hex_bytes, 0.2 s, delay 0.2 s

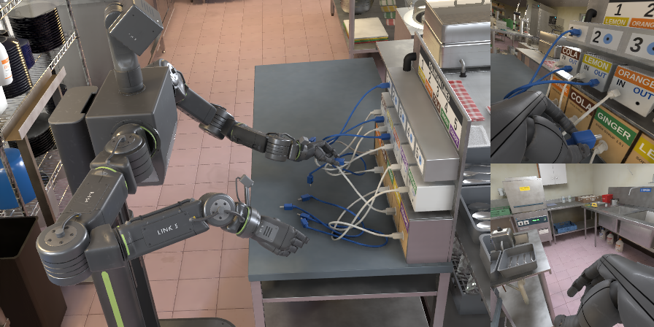R 39 818 936, 47 71 53, 75 0 -67, 15, tips 12 20 105, 13 59 106, 5 36 62, -8 33 55, -18 32 50. L 195 997 1479, 77 57 -29, -40 6 -92, 5, tips 16 -27 104, 13 -50 105, 6 -38 52, -9 -36 47, -18 -36 42. Base. Camera 1178, -5 55 83, 100 9 0

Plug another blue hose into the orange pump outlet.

800800800800800800D0A8008008008008008008008008008008008008008008008B87EE8B0854880680FFF7F580980D800800800800800800800800800800800800800800800
